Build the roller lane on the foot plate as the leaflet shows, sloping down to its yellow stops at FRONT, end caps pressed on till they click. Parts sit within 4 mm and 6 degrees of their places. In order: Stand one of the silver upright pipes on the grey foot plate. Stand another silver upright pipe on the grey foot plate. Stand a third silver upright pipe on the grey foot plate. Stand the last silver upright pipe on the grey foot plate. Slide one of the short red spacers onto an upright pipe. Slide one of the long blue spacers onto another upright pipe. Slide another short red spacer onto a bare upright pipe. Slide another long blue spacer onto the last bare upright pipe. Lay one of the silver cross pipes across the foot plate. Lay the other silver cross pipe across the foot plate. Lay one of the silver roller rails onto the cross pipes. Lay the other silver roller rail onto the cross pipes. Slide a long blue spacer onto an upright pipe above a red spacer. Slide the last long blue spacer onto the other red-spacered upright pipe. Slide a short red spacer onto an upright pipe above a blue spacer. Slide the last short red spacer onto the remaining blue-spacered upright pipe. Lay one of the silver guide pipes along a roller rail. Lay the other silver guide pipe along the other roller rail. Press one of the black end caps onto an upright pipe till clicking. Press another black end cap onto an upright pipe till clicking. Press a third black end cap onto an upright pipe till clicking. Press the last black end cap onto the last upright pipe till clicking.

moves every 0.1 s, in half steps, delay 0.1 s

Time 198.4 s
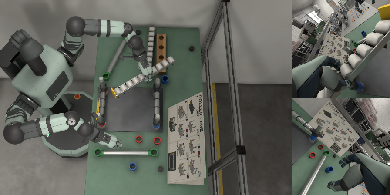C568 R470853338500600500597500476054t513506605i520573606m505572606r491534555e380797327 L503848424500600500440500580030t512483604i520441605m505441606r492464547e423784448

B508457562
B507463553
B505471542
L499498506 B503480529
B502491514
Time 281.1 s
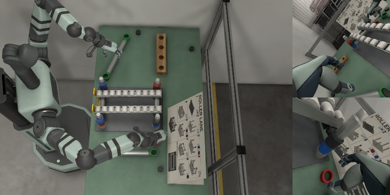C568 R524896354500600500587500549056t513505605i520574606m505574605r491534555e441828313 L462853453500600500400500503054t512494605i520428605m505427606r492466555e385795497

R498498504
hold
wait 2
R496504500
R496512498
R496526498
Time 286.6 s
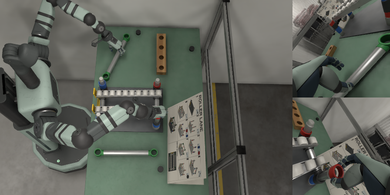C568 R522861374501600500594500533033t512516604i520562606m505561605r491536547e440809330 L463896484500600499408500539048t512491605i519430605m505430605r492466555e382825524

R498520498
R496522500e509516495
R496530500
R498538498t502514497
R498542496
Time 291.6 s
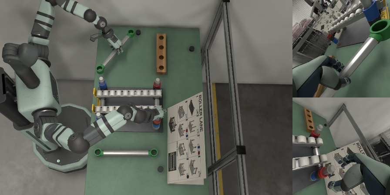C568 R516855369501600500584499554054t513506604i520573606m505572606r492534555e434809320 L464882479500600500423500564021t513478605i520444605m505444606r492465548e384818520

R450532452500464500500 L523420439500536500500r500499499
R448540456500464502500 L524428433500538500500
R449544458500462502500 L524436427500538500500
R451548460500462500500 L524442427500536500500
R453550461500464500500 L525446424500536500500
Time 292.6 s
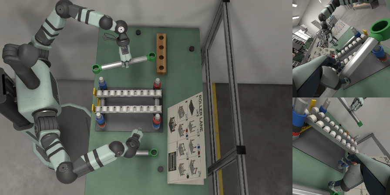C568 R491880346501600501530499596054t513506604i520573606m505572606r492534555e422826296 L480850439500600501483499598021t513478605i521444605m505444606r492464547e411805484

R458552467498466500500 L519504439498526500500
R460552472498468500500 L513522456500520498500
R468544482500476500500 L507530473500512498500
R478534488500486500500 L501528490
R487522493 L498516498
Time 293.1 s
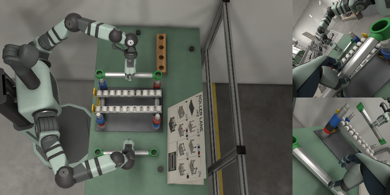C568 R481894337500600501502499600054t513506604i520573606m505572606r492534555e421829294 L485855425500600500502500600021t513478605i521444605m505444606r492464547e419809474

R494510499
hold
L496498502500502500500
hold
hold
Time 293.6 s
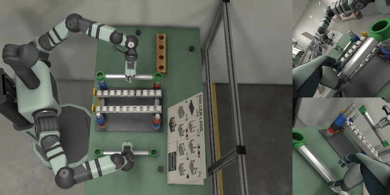C568 R481896337500600501501499600054t513506604i520573606m505572606r492534555e421830294 L485856425500600500503500600021t513478605i521444605m505444606r492464547e419810474

L496502502
L496504502500500498500
L496508502
L496510502498500498500
L496512500
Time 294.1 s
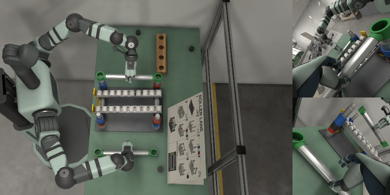C568 R481896337500600501501499600054t513506604i520573606m505572606r492534555e421830294 L485858425501600500503500600021t513478605i521444605m505444606r492464547e419810476

L496512500
L496514500
L496516500
L496520500
L496522502
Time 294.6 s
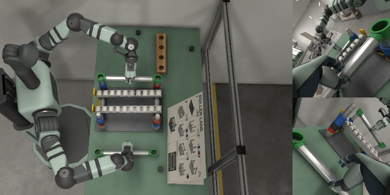C568 R481896337500600501501499600054t513506604i520573606m505572606r492534555e421830294 L485863425501600499503501600021t513478605i521444605m505444606r492464547e420812477

L496528502
L498534500
L496532500
L496526500
L496516502
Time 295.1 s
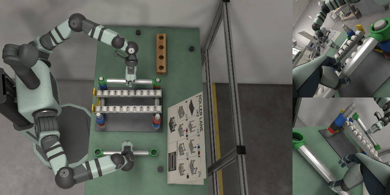C568 R481896337500600501501499600054t513506604i520573606m505572606r492534555e421830294 L485872425501600499503501600021t513478605i521444605m505444606r492464547e421815478

L496508502
hold
hold
hold
hold
Li497513496m500512494
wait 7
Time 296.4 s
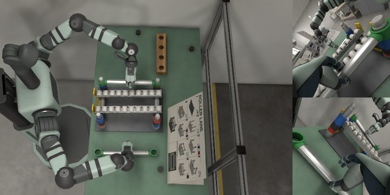C568 R481896337500600501501499600054t513506604i520573606m505572606r492534555e421830294 L485873425501600499503501600021t512478605i519444605m505444605r492464547e422815479

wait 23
R496504500t500503500i500498500m500498500
R496512500t500504500i499499500m500498499
R496524500t500512500i499496500m500494499r500500498
R496534500t500501500i500498500m500499500r500500501e510518499
R496540500r500500501e512520501
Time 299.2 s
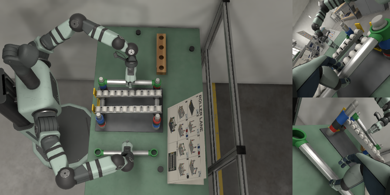C568 R481901337500600500501500600043t513513605i520570606m505568605r492534555e422832293 L485873425501600499503501600021t512478605i519444605m505444605r492464547e422815479

R498538500r500500501e510512503
R496528500498498500500e510510503
R496516500e508510501
R496508500e504502502
hold
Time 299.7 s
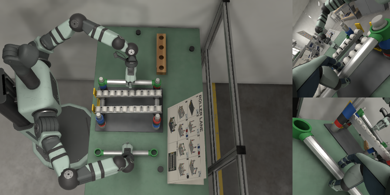C568 R480908336500600500500500600048t513509604i520569606m505569605r492534556e423835293 L485873425501600499503501600021t512478605i519444605m505444605r492464547e422815479

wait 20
Lt501477492i499512497m500511496
hold
hold
hold
hold
hold
Rt500501500m500499500 Lt501480494i499511497m500510496
Rt500505500i500496500m500495500 Lt500491498i500504499m500504499
Rt500508500i500493500m500492500 Lt500501500i500499500m499500500
Rt500511500i500490500m500489500 Lm500499500
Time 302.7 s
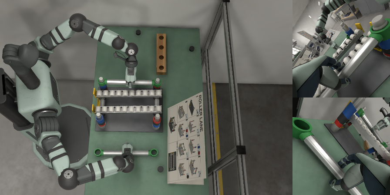C568 R480908336500600500500500600044t513511605i520568606m505567606r492534556e423835293 L485873425501600499502501600022t512479605i520444606m506444605r492464547e422815479

Rt500511500i500489500m500489500
Rt500511500i500488500m500488500 Lt500500499i500499500m500499500
Rt500510500i500488500m500494500 Lt500502500i500498500m500498500
Rt500505499i499497499m500497498 Lt500505500i500493500m500494500r500501502
Rt501515495i498494497m500494496r500500497 L498500500t500508500i500491500m500491500r500501504
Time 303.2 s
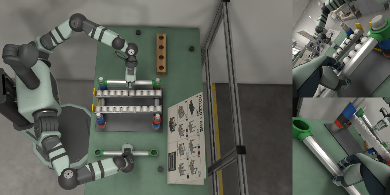C568 R480908337500600500500500600024t513520606i521556607m505556607r492534556e423835293 L485873425501600499503501600029t512482605i519440606m505440606r492464547e422815479

Rt502523491i498491495m499490494 Lt501510500i500490500m500489500r500502505
Li500493500r500502505
Rt503523492i499487496m499487495r500500498 Lr500501505
Rr500500498
Ri498487497m500488496r500500498
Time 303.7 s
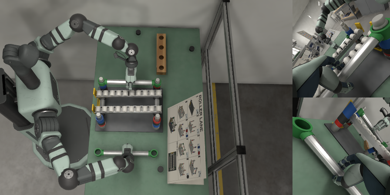C568 R480908336500600500500500600022t513521604i521556605m505556605r492534552e423835293 L485874425501600499503501600049t513491605i519430606m505430606r492467554e422815479

L496498502
R498488502t502523492r500500498 L496488502
R498478502 L498476502
R498462502 L498460514500496498500
R496442502r500501498 L498450530500488498500
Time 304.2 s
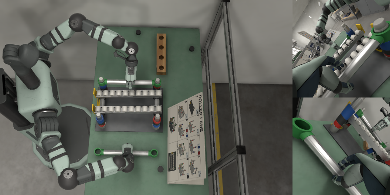C568 R481904336500600500500500600022t513521604i520556606m505556605r492534549e422834294 L485869426501600499501501600049t513492605i519430606m505430606r492467555e420813479

R497420508 L498456553500478500500
R496404517 L501470572500468502500e478492539
R499396526500502500500 L504486584500464500500e477498547
R500394534r500501499 L506496586500462500500e475500547
R501400542 L508502584500462500500e477502541
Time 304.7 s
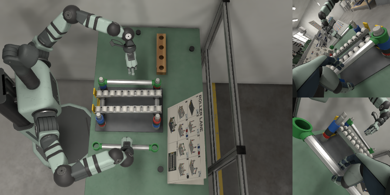C568 R481880341500600500501500600022t513521604i520556606m505556605r492535548e420823297 L486862444501600500473501596049t513492605i519430606m505430606r492467555e413810490

R502404550 L510506583500462500500e480506537
R503408560 L510510583502462500500e480508535
R502416570500502500500 L506512584502462500500
R505424580 L504512584500464500500
R508434584 L506512584500464500500
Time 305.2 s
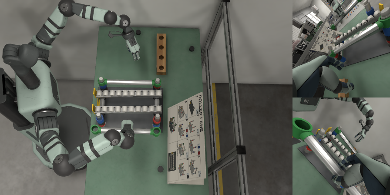C568 R482856358500600500502500600022t513521604i520556606m505556605r492536547e423811307 L489865467501600500441500581049t513492605i519430606m505430606r492467555e406812501

R507452580 L508514584500462500500
R504472570 L508516582500462500500
R502498552 L507516578500462500500
R500522532 L505516576500462500500
R498530514 L505518576502462500500
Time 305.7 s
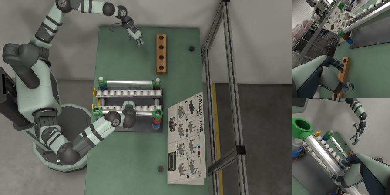C568 R484851375500600499502501600022t513521604i520556606m505556605r492536547e427808314 L491869487500600500418500558049t513492605i519430606m505430606r492467555e402814506

R496524504 L505518578502464500500
R496514500 L507520580500464500500
L506526582500462500500
Rt501523492 L505530580500462500500
L505534576500462500500e510530513
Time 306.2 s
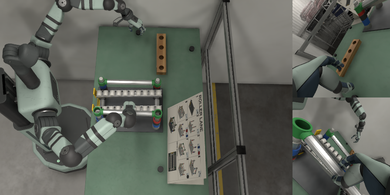C568 R484856376500600500502500600022t513521604i520556606m505556605r492536547e429810313 L494876511500600500403500522049t513492605i519430606m505430606r492467555e401819511

L505540572500462500500
L502546570500462500500
L503554558502466500500
L503562546502470500500
L501554528500480500500
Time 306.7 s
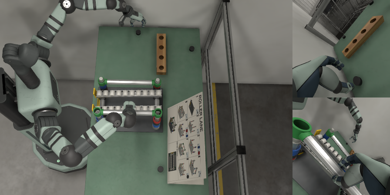C568 R484856376500600500502500600022t512521604i520556606m505556605r492536547e429810313 L495891528499600500401499489049t513492605i519430606m505430606r492467555e404827514

L501538512500490498500
L500518504
hold
hold
hold
R500502498
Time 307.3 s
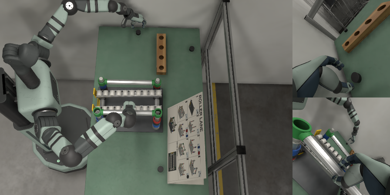C568 R484856376500600500502500600022t512521604i520556606m505556605r492536547e429810313 L496896530500600500401500485049t513492605i519430606m505430606r492467555e404830514

R500506498
R500510498
R498512496
R498514496
R496514498
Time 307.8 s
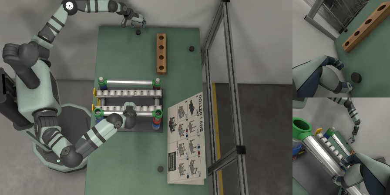C568 R484859375500600500502500600022t512521604i520556606m505556605r492536547e429812312 L496896530500600500401500485049t513492605i519430606m505430606r492467555e404830514

R496514500e510514497
R496514500
R498518498
R498522498
R498530498
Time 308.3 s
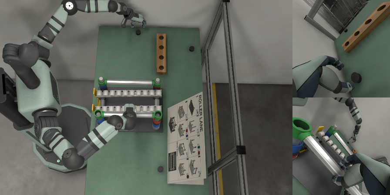C568 R484864375500600500502500600022t512522604i520556606m505556605r492536547e431815310 L496896530500600500401500485049t513492605i519430606m505430606r492467555e404830514

R498536500
R496532500
R496524500
R496516498
R496508498
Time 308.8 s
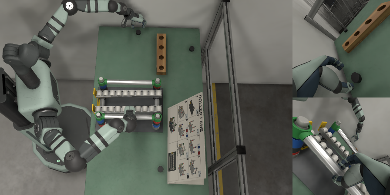C568 R484873375500600500502500600022t512522604i520556606m505556605r492536547e432818308 L496896530500600500401500485049t513492605i519430606m505430606r492467555e404830514

hold
R498500500
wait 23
Rt503523492
hold
hold
hold
hold
hold
hold
hold
hold
hold
hold
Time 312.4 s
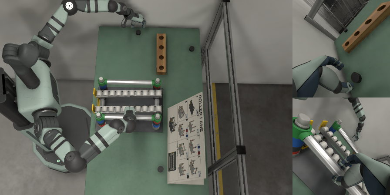C568 R484873375500600500502500600022t512521604i520556606m505556605r492536547e432818308 L496896530500600500401500485049t513492605i519430606m505430606r492467555e404830514

L498506498
L498514496
L498528496
L498540498
L496546498
L498542498
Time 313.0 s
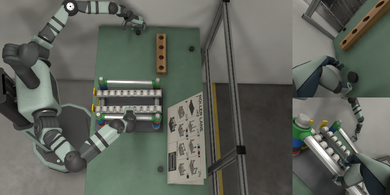C568 R484873375500600500502500600022t512521604i520556606m505556605r492536547e432818308 L496903529500600500401500485049t513492605i519430606m505430606r492467555e405834515

L498532498
L500518500
L498508500
L498500498
hold
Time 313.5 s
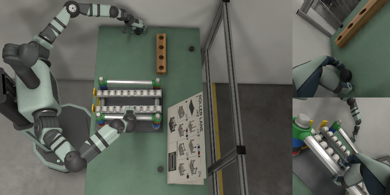C568 R484873375500600500502500600022t512521604i520556606m505556605r492536547e432818308 L496910529500600500401500485049t513492605i519430606m505430606r492467555e406836515

L498498498
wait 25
Rt503520494i499489497m500491497 Lt500498500i500499500m500501500
Rt501508498i500495499m500496499 Lt500494500i500502500m500505500
Rt500499500i500501500m499500500 Lt500491500i500506500m500508500
Rm500501500 Lt500489500i500510500m500511500
Ri499501500 Lt500489500i500511500m500511500
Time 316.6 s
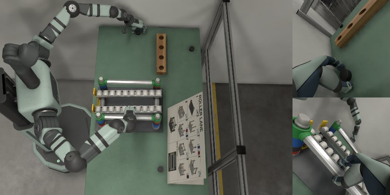C568 R484873375500600500502500600024t512519604i520556606m505556606r492536547e432818308 L496910529500600500401500485039t513486605i519433606m505435606r492467555e406836515

Rt500500499i500501500m500501500 Lt500490500i500511500m500512500
Rt500498500i500502500m500502500 Lt500489500i500511500m500512500
Rt500495500i500507500m500506500r500499502 Lt500497499i500503499m500502499
Rt500492500i500509499m500509499r500499504 Lt501488497i500505498m500504497r500499499
Rr500499504 Lt502480493i499507497m499507495r500500497
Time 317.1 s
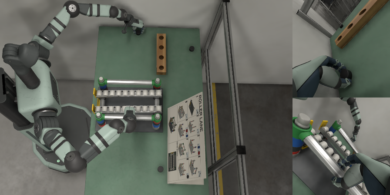C568 R484873375500600500502500600032t512516604i520561606m505561606r492535548e432818308 L496909529500600500401500485025t513481606i520443606m505444607r492467555e406836515

Rt500496500m500505500r500499505 Lt502478493i499510497m499509496
Ri500502500r500499504 Lt502478493i498512497m499511496r500500498
Rr500499504 Lt501479493i498513496r500500498
R498488500 L498488500t501484495i498511497m501509497r500500498
R498474500 L498474498t500485496i499510498r500500498
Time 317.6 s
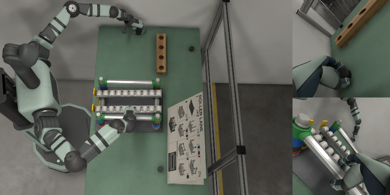C568 R484873375500600500502500600044t512511604i520567605m505567605r492534555e432818309 L496909529500600500401500485023t513478605i520442606m504443606r492466551e406836515

R500452496500504500500 L490454483i499509498r500500498
R505434487500508500500 L480440464r500499498
R519442470500512500500 L469436443e472462505
R532470450500516500500 L461440424e467466508
R546506432500522500500 L457450412t502482495r500499498e470466504
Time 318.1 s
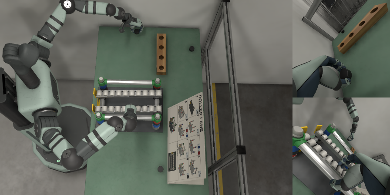C568 R487860371500600500509500600044t512511604i520567605m505567605r492533555e429813310 L491896520500600500401500485024t513479605i521443606m506444606r492465549e399827517

R555532419500526500500 L457458408t502480494i498510497m499509497
R556546415500526500500 L457462406t502479493i498511496m499510496
R557548417500526500500 L457460406t502478493i498512497m499511496r500499499
R555546417500526500500 L453458409i498512497r500499500
R552546415500526498500 L451456413
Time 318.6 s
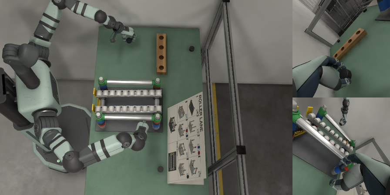C568 R503870350499600501532500595044t512511604i520567605m505567605r492533555e432819308 L480885495500600500401500485023t513479604i520443606m505444606r492464547e393817515

R550546415500528498500 L453456413
R553548417500528498500 L455456409t502480494i498511497m500510496
R557548419498526498500 L457458408t502484495i498510497m500508497
R559548420498526500500 L457458410e507462457
R554550429500524500500 L457458410t502483495e506462453
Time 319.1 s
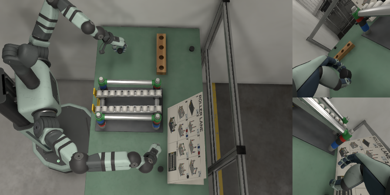C568 R517882329500600501553500585044t512511604i520567605m505567605r492533555e437825309 L469874473500600500401500485023t513479605i520443606m505444605r492464547e392807508

R545552440500522498500 L457458410e506458445
R529544458500516498500 L457454410i499509498e501456441
R512532480 L457452412t501481495i499510497
R502516496 L456452415t501482495
L454454417t501483496i499509498
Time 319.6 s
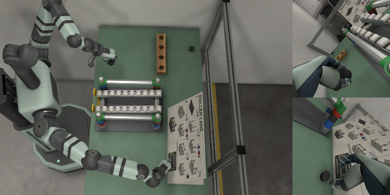C568 R528896315499600501566500575044t512511604i520567605m505567605r492533555e446837314 L457861445500600500401500485023t513479604i520443606m505444605r492464547e392794489

L458464420
L463478426t501482495
L472496447t501481494i498511497m500509497
L481510472t501484496i498510498m500507498
L489512491
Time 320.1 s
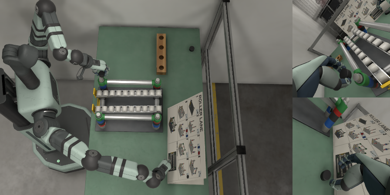C568 R528896314500600501566499575044t512511604i520567605m505567605r492533555e446837314 L448855426500600500401500485023t513479605i520443606m505444605r492464547e390788476

Li498510497
L498500500
hold
hold
hold
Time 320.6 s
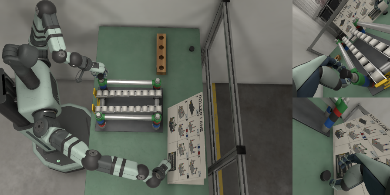C568 R528896315500600501566499575044t512511604i520567605m505567605r492533555e446837314 L448857426500600500401500485024t513480605i520443606m505444606r492464547e390788476

hold
R494498503 L498500504
hold
hold
L496498502
L496502502
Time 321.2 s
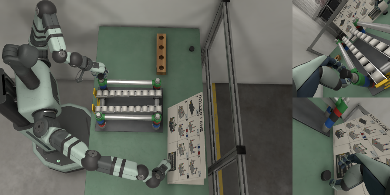C568 R527896315500600501566499575044t512511604i520567605m505567605r492533555e446837313 L448857426500600500401500485024t513480605i520443606m505444606r492464547e390788476

L496506502
L494510503
L494510503
L496510500
L496510500
